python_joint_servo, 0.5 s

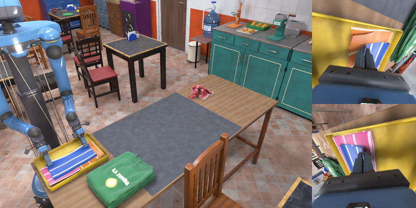R joints -18 -9 104 -13 -60 -69, 496 -122 832, 60 0 -80, -80 0 -60, 7. L joints -17 -10 104 -12 -59 -69, 495 130 830, 61 1 -80, 80 0 61, 7. Torso joints 721. Base. Camera 1770 -244 1981, -65 52 -56, 65 76 -3
right.servo_j([-0.321, -0.166, 1.817, -0.220, -1.040, -1.201])
right.gripper.move(0.007)
left.servo_j([-0.300, -0.175, 1.819, -0.217, -1.027, -1.211])
left.gripper.move(0.007)
torso.move(0.721)
base.move(0.000, 0.000, 0.000)

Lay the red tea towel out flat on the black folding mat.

right.servo_j([-0.316, -0.151, 1.818, -0.216, -1.054, -1.210])
right.gripper.move(0.020)
left.servo_j([-0.294, -0.160, 1.822, -0.210, -1.043, -1.223])
left.gripper.move(0.020)
